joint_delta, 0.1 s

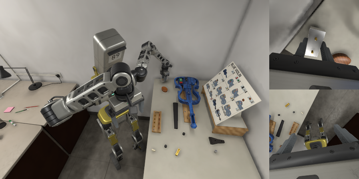R joints 130 18 -86 73 -56 115 -116, 397 -73 495, 0 0 -100, 0 -100 0, 110. L joints 66 135 -130 82 128 -41 -3, -118 638 36, -1 0 -100, 97 -24 0, 38. Torso joints 481. Base. Camera 704 -205 931, -65 37 -66, 56 83 -9

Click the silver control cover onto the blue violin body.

R500500500499500500500500 L430517570535518474559490 B500500500
